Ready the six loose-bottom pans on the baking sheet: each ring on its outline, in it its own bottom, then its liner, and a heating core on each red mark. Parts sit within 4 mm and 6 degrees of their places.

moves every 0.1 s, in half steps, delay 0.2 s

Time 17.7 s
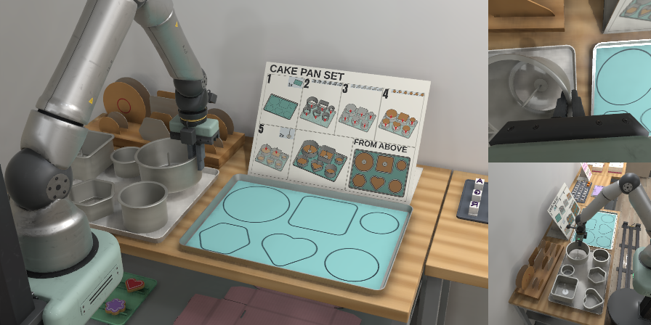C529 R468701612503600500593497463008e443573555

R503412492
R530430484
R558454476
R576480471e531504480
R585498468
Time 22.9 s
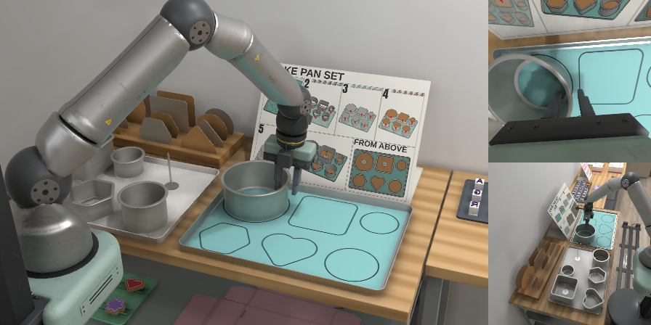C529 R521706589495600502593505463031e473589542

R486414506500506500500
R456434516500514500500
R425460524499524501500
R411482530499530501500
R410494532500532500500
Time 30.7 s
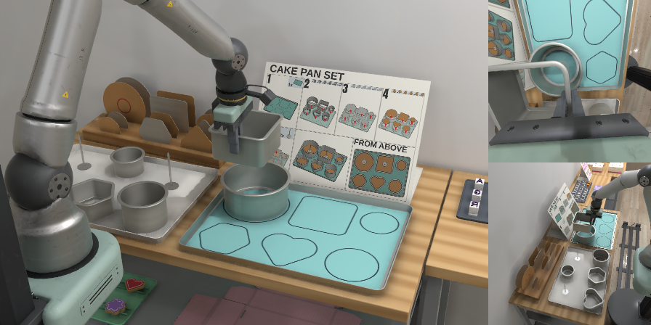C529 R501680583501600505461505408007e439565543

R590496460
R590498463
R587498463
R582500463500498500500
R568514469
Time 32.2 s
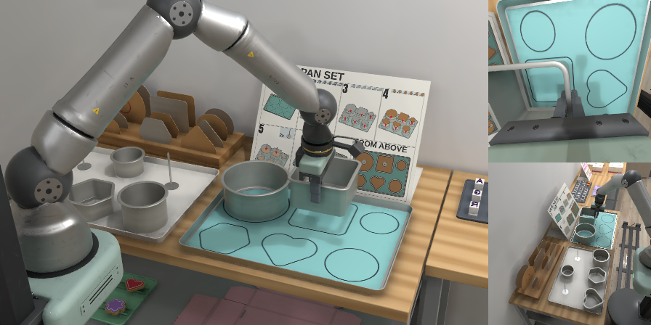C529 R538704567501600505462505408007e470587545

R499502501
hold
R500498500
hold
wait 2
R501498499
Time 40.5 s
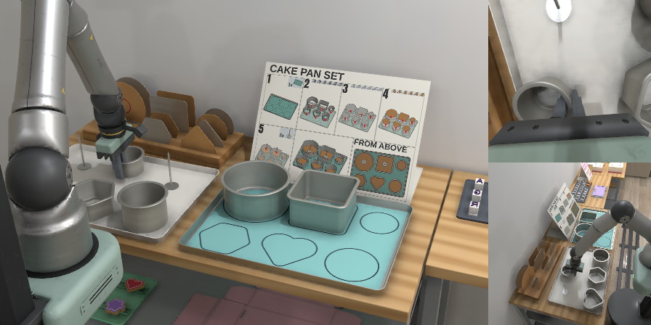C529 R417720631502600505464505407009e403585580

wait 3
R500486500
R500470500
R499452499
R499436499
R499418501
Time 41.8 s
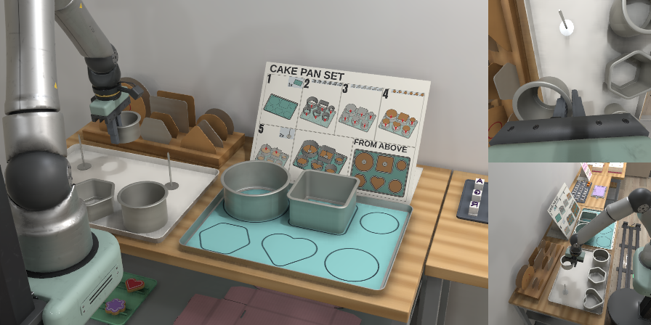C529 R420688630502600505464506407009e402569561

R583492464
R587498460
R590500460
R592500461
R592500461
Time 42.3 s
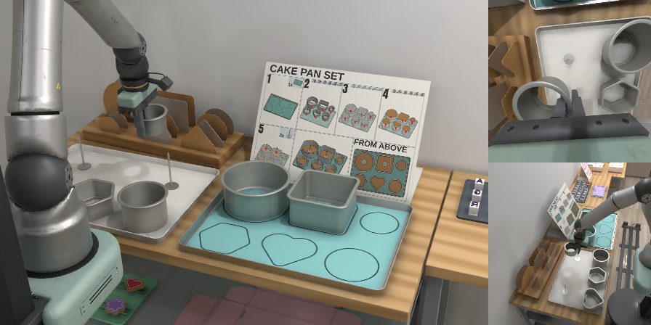C529 R441686620502600505464505407009e412566555

R592502461
R589502461
R589502461
R593502463
R596502463
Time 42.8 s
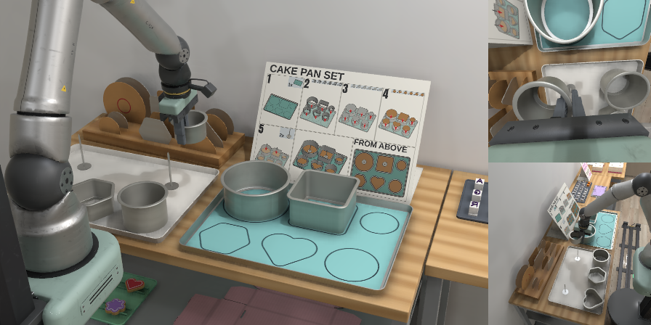C529 R466686609502600505464505407009e423566553

R590500463
R586500461e548510491
R586502461
R586502459
R583502461
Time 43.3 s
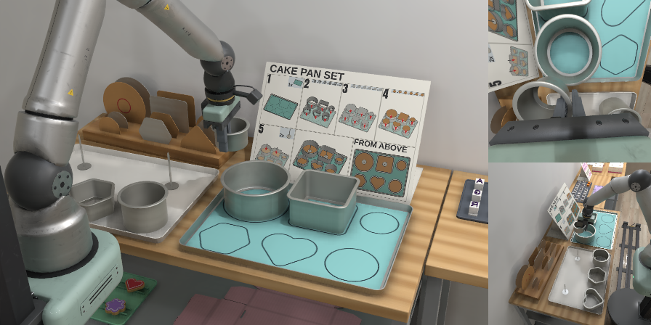C529 R494687598502600505464505407009e436569552

R583502464
R583504464
R582502463
R583502461
R589502461
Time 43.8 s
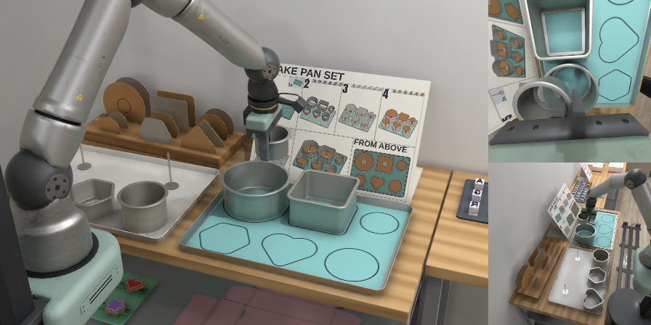C529 R515687588502600504464505407009e449574551

R590502457
R590500454
R590498454
R589500459
R587502460
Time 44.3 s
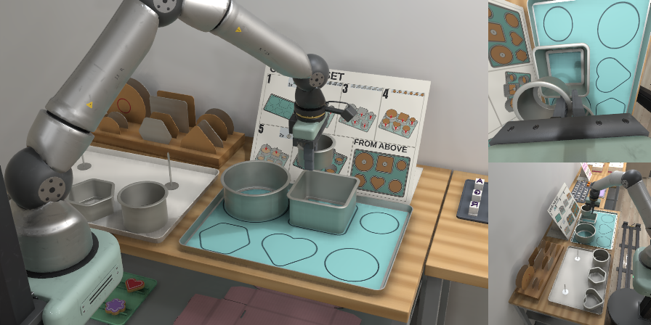C529 R540688576502600504464505407009e464583547

R587502460
R585502460
R579504463
R563518470
R548534477
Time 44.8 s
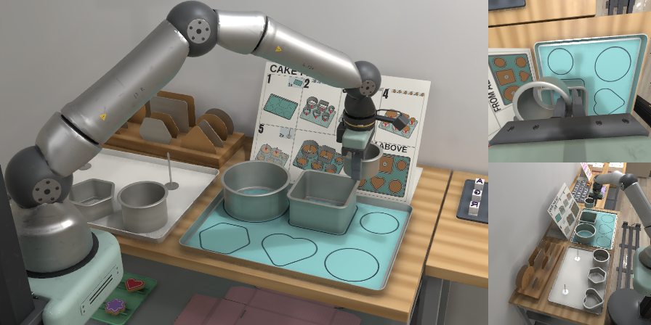C529 R566689564502600504464505407009e480597543

R527548487
R511558494
R501562499
R497560500
R499554501
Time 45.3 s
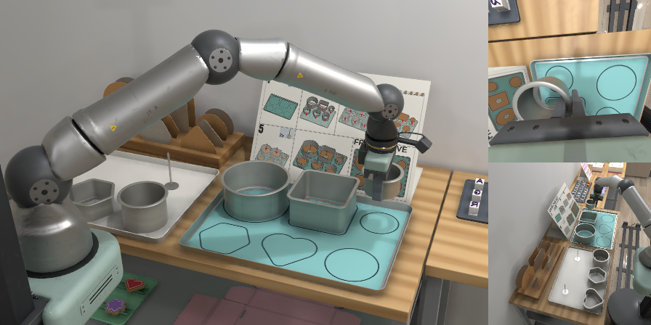C529 R571702562502600505464505407009e487608541

R500548500
R501536499
R501522499
R501510501
hold
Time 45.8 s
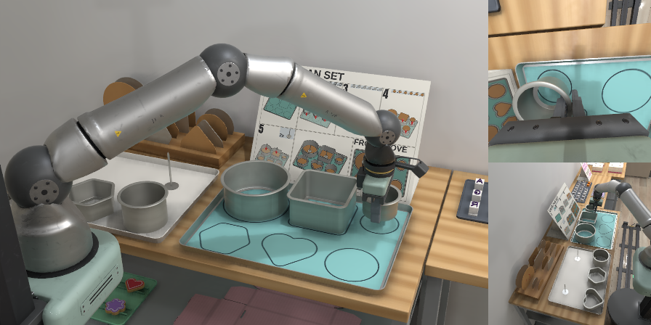C529 R571714562502600505464505407009e489614542

hold
hold
R499508501
R499518501497500500500
R499520501
R500516500
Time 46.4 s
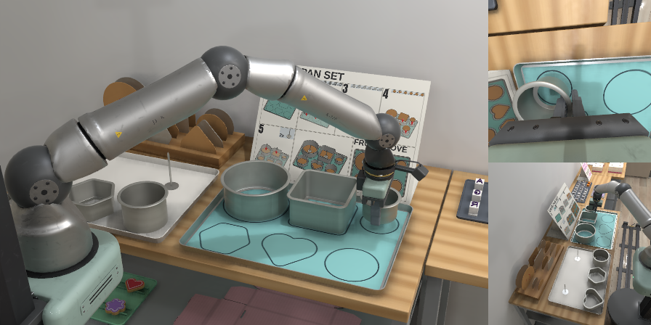C529 R571716562502600504464504407009e490616543

R501514499
R500512500
R499508499
R499502499
R500500500
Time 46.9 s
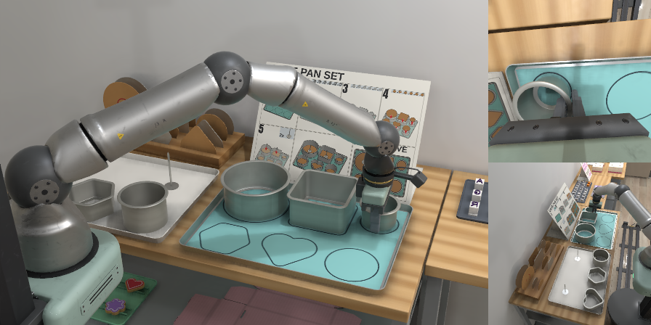C529 R571720562502600503464504407009e490618543

hold
hold
hold
R501500499
R503500500
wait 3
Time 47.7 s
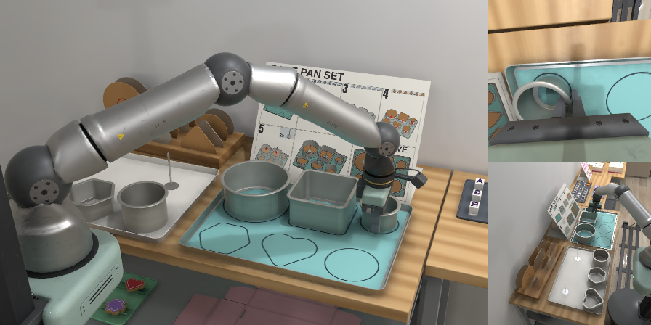C529 R571720562502600503464504407009e491618543

R500498500500500500522
hold
hold
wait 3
R500488500
R500472500
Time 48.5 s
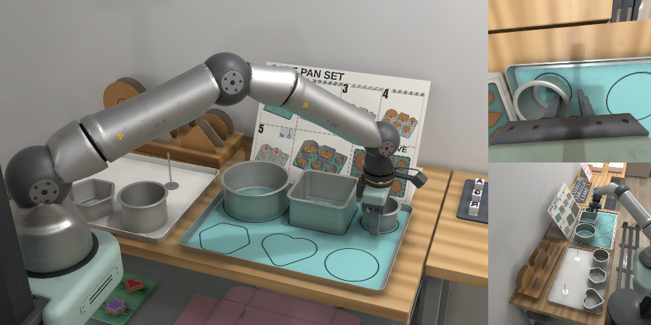C529 R571719562502600503464504407031e491618543

R500452497
R500436497
R496418501
R487412507
R463424511
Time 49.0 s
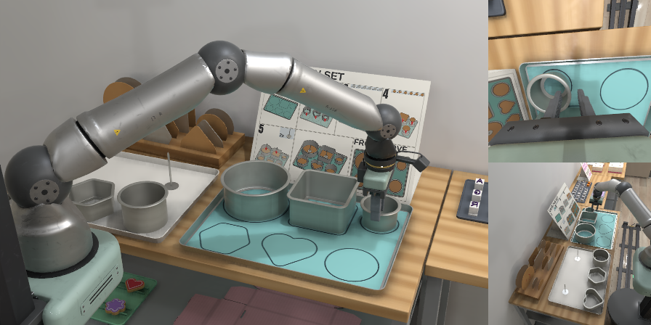C529 R571705562502600503464504407031e487609542

R436446516499500501500
R417470522497500503500
R408490524497500503500
R407500523496500501500
R405500522
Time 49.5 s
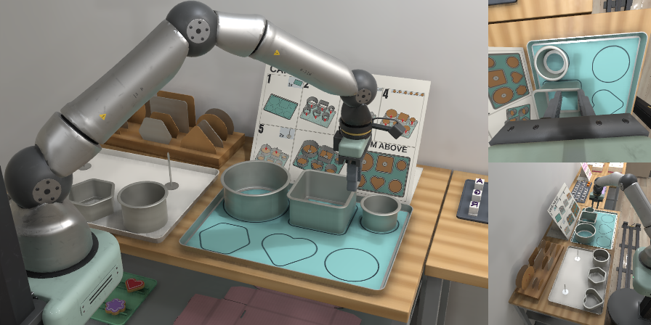C529 R550692567502600502464502407031e473591545

R408500522497500503500
R408502522497500503500
R407502523496500501500
R407502523
R408502522497500503500
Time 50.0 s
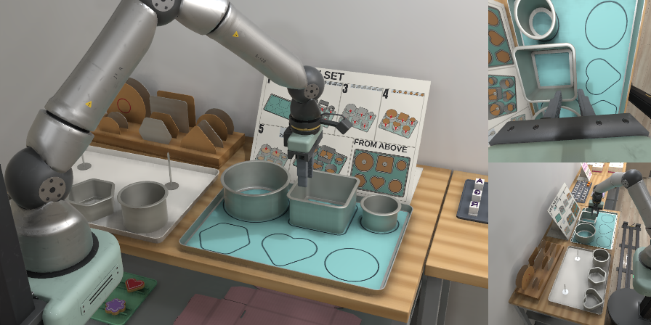C529 R526693573501600499463499407031e457578549

R407502523497500503500
R408500527497500503500
R411498527497500503500
R412498526496500501500
R410498526
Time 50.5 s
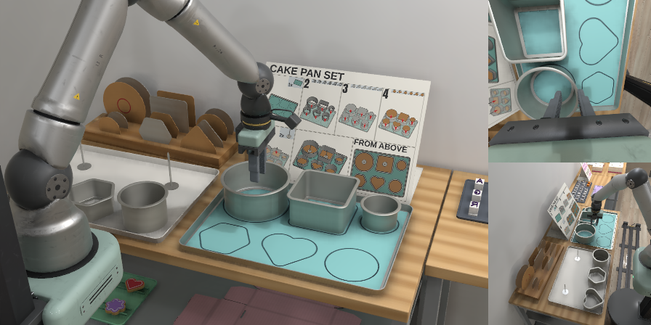C529 R501693580499600496463496407031e443571550

R404500523497500503500
R403500519497500503500
R403502522
R403504525497500503500
R407502526496500501500
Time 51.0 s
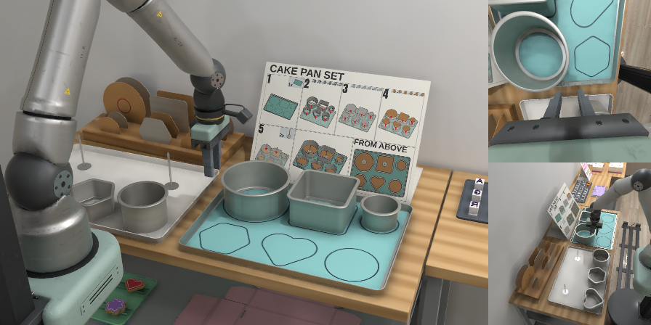C529 R474693586499600494463494407031e429565550

R408502524
R410506520499500501500
R419512516497500503500
R442528513
R465544507499500501500
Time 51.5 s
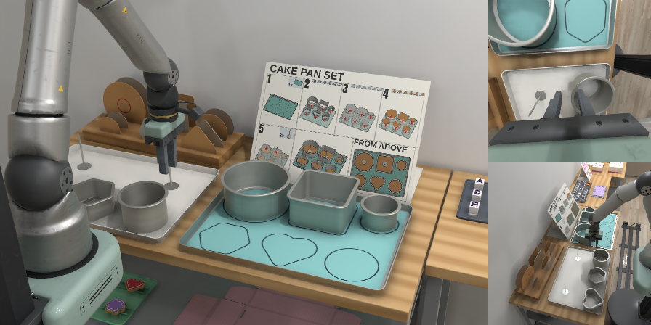C529 R449694592498600491464491407031e418564551

R484552499
R496552496
R500548497
R500542500
R500532500
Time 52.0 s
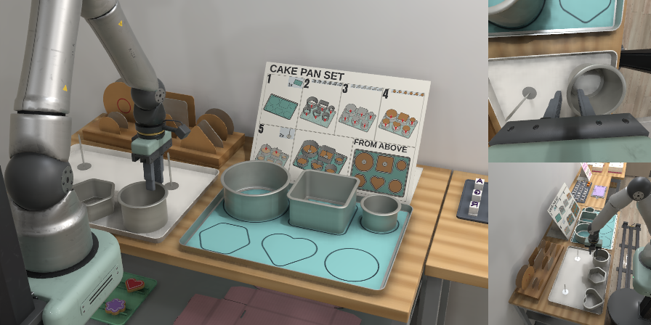C529 R444708592497599490464490407031e419570561

R499522499
R499510499
hold
R500500500
hold
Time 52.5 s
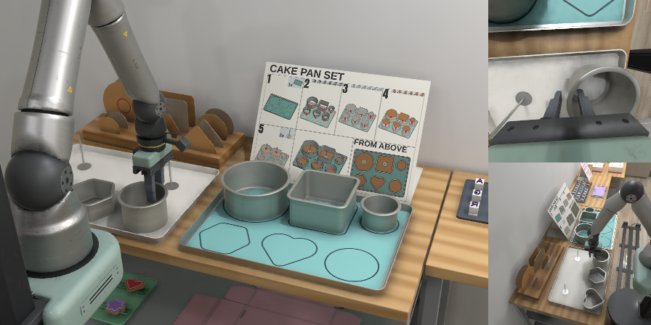C529 R444713592497600491464490407031e421573565

hold
hold
R500500500500500500470
hold
hold
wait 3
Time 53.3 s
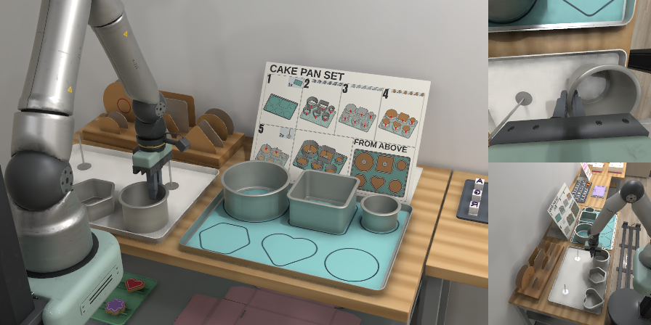C529 R444713592497600491464490407008e421573565

R499486501
R500470503
R501450504
R503430506e484464448
R504414501
R513410496
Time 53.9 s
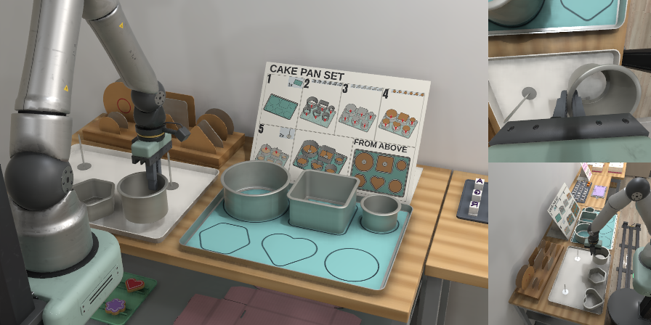C529 R444700593497600491464490407008e418567557

R541436484
R572466473
R589492467
R592504461
R592506459
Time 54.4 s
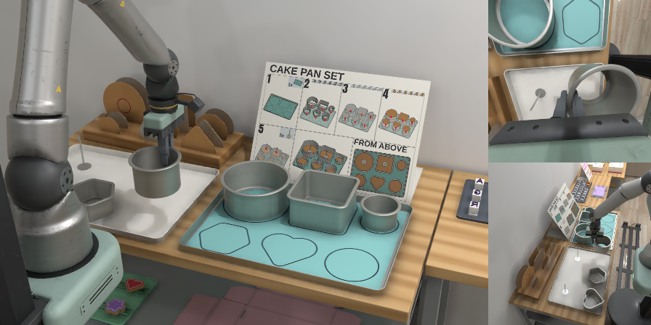C529 R461688587497600491464490407008e420562546

R592500459
R592498459
R592498461
R590500463
R592502464
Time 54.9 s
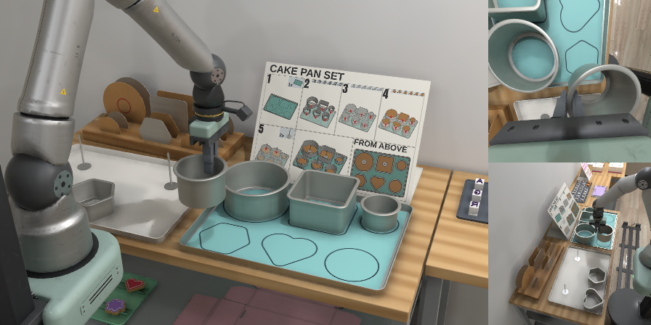C529 R487688575497600491464490407008e432565547

R595502461
R595502456
R595500459
R595500461
R593500463
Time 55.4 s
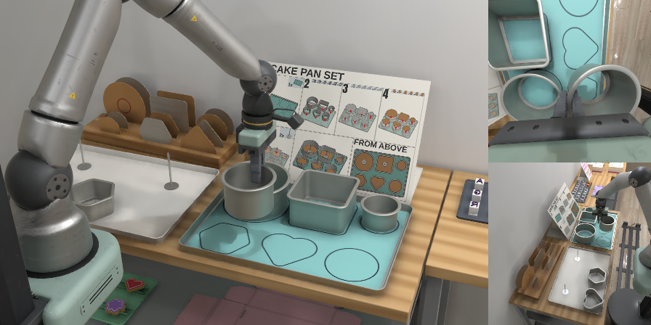C529 R513689564497600491464490407008e447571547

R592502461
R592502461
R593504460
R593502460
R590502460
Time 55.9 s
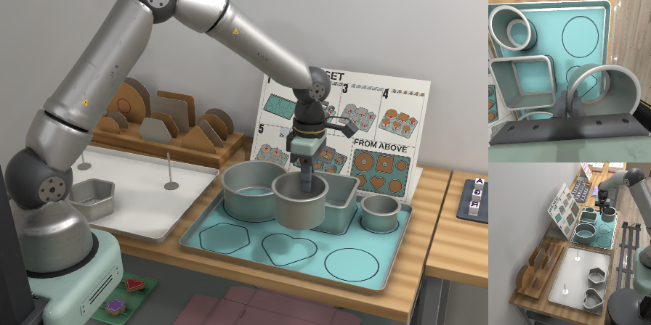C529 R539690554497599491464490407008e463581545

R582504466
R569512473
R545534483
R524554490
R511556497
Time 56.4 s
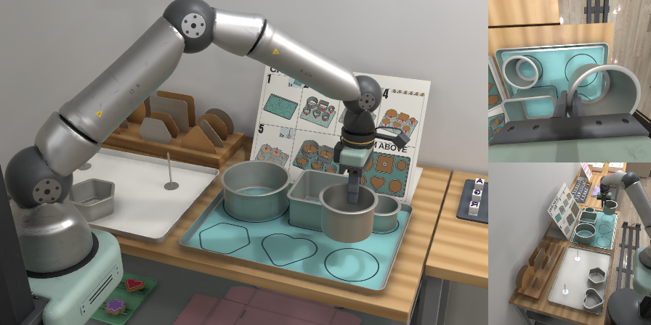C529 R557693546497599491464490407008e478594542

R503550500
R500536500
R497522500
R497510500
hold
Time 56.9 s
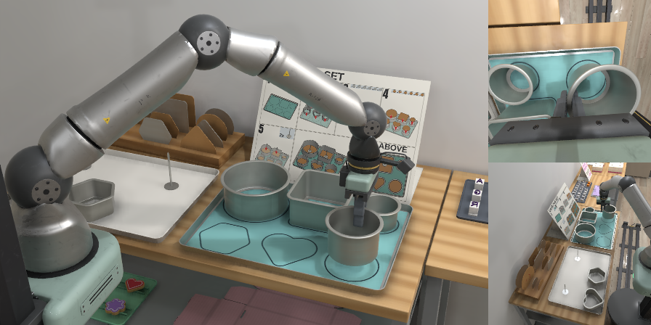C529 R558706546497600491464490407008e482600543

R500500500
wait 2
R500508500
R500518500
R501522499
R501520499
